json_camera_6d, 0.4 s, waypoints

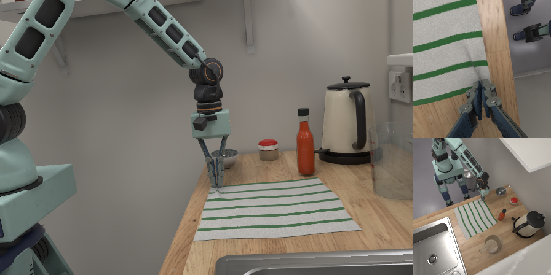R 27 111 931, 10 97 20, -99 9 8, 2. Camera 1225, -11 -97 -20
{"arm": {"position": [0.027, 0.111, 0.931], "rotation": [-0.055, 0.210, -0.976, -0.993, 0.088, 0.075], "gripper": 0.002}}

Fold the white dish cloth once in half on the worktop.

{"arm": {"position": [0.029, 0.110, 0.931], "rotation": [-0.046, 0.221, -0.974, -0.993, 0.092, 0.068], "gripper": 0.003}}
